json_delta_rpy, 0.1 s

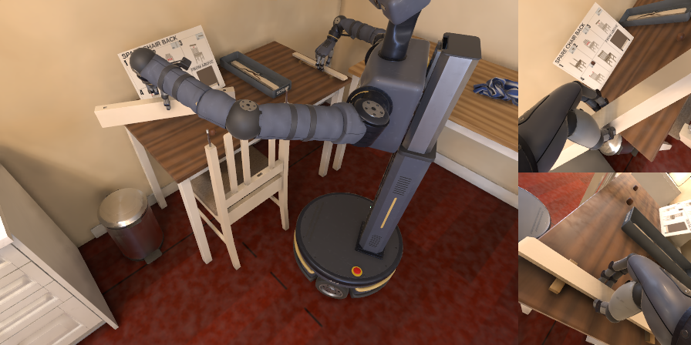R 364 -596 785, 0 0 -100, 42 91 0, 24, tips 15 27 124, 24 66 125, 6 66 125, -10 40 61, -21 39 54. L 678 282 1051, 0 0 -100, -58 81 0, 24, tips 15 -27 124, 24 -66 125, 6 -66 125, -10 -43 56, -22 -42 51. Base. Camera 52 943 1641, 28 -61 -74, -92 -40 -2

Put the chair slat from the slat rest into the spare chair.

{"right": {"grip": 0.10, "ring": {"ring_x": 0.1, "ring_y": 0.9, "ring_z": -1.6}, "little": {"little_x": -0.3, "little_y": 0.9, "little_z": -1.1}}, "left": {"grip": 0.09}}
